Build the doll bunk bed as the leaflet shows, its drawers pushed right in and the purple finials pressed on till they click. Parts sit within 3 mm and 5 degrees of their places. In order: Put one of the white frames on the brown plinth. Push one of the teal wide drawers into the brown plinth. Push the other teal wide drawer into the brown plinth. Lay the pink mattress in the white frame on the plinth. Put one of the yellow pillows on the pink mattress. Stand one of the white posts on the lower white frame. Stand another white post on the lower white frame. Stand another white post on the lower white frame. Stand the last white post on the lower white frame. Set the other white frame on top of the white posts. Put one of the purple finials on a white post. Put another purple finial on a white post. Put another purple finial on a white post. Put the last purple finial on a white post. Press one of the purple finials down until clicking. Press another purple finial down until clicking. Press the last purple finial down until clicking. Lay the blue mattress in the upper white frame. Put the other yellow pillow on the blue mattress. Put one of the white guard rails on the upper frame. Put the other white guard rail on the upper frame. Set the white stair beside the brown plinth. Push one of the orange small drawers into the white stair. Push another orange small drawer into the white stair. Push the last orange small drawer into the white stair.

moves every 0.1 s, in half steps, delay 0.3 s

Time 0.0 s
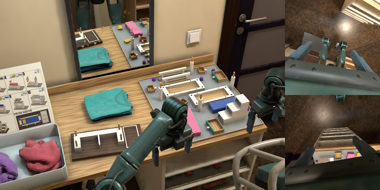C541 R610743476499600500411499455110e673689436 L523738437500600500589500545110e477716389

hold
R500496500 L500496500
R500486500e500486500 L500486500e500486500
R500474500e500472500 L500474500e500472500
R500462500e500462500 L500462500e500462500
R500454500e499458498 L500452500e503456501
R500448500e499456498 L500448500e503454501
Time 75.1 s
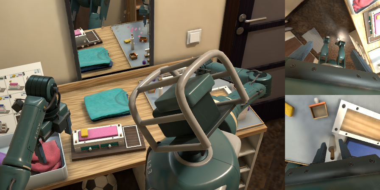C541 R568791562501600501567499574028e609715502 L437700418500600500546500589110e428677351

hold
R500496500
R500476500
R500454500
R499436498
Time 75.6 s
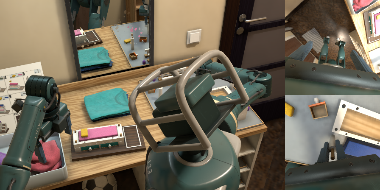C541 R568791562501600501567499574019e609715502 L437700418500600500546500589110e428677351

R500428500e506500494
R500436500
R500450500
R500472500
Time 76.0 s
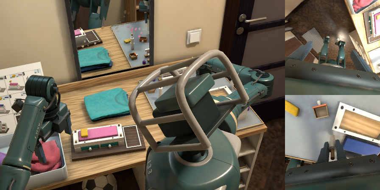C541 R568780562501600501567499574019e611714500 L437700418500600500546500589110e428678351

R500490500
hold
hold
R475498489
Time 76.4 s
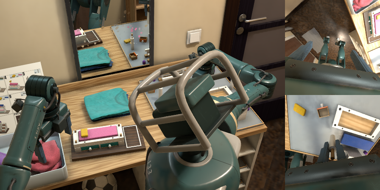C541 R568772562501600501567499574019e611713500 L437700418500600500546500589110e428678351

R448496477
R424494468500502500500e481500520
R409492462e475498526
R403492459498502501500e470492531
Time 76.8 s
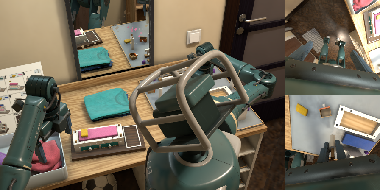C541 R563771559501600501567499574019e610713501 L437700418500600500546500589110e428678351

R402494457498504501500e464490534
R401494455
R399492456500502500500
R402494457500502500500
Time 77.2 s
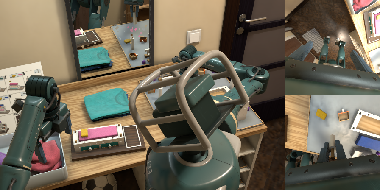C541 R543770551501600500569499572019e604711507 L437700418500600500546500589110e428678351

R402494457
R402494457498504501500
R400492458
R400492458500502500500
